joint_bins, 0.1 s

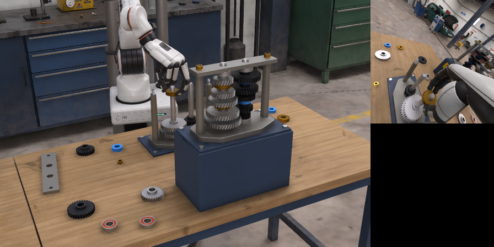R joints -1 -15 122 19 65 -90, 467 130 1020, 0 0 -100, 56 83 0, 42, tips 21 34 176, 34 97 178, 9 97 178, -15 61 79, -31 60 72. Torso joints 425. Base. Camera 2159 -73 1676, -90 13 -43, 16 99 -2

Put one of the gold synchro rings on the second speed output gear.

128 128 129 129 127 127 50 128 128 128 128 128 128 128 128 128 128 128 128 128 128 128 128 128 128 128
